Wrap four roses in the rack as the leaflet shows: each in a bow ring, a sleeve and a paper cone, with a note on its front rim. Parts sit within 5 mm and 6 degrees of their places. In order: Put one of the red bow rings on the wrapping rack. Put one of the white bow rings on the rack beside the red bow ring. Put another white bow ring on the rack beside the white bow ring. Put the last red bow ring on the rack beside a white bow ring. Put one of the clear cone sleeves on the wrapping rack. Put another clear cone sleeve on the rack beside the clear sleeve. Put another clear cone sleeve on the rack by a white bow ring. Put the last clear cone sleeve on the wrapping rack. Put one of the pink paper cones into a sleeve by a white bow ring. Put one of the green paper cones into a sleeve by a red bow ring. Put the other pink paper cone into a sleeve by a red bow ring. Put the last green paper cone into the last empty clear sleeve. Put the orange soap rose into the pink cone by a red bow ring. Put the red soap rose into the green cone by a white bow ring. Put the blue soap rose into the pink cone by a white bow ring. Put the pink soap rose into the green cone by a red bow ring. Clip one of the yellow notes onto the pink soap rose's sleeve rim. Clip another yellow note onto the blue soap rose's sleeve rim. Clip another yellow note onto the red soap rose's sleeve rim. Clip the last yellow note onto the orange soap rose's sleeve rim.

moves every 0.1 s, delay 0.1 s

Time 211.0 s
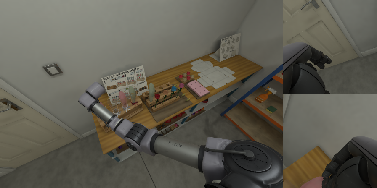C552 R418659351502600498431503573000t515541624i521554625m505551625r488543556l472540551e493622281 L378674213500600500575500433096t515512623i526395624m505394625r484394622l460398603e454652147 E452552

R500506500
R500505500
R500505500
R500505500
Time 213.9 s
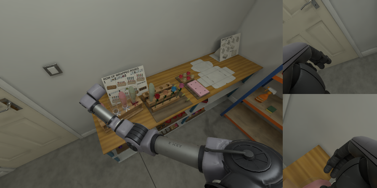C552 R418661351502600498431503573023t515528624i522566625m505566625r489540565l473537559e493622281 L378674213500600500575500433096t515512623i526395624m505394625r484394622l460398603e454652147 E452552

R500483500
R503481501
R509480504
R520485510500501500500
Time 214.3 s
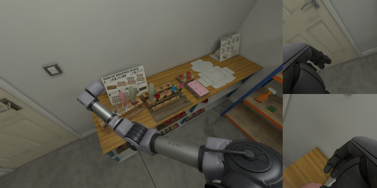C552 R419654351502600498431502573023t515528624i522566625m505566625r489540565l473537559e493621281 L378674213500600500575500433096t515512623i526395624m505394625r484394622l460398603e454652147 E452552

R531493516
R539499520500502500500
R542499523500502500500
R543500524500502500500
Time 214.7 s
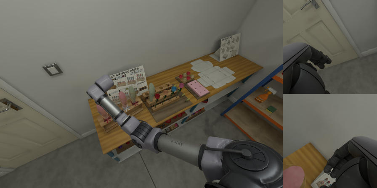C552 R433651359501600499433502574023t515528624i522566625m505566625r489540566l473537559e499626284 L378674213500600500574500433096t515512623i526395624m505394625r484394622l460398603e454652147 E452552

R544500523500502499500
R544500523499502499500
R543500523499502500500
R544500523500502500500
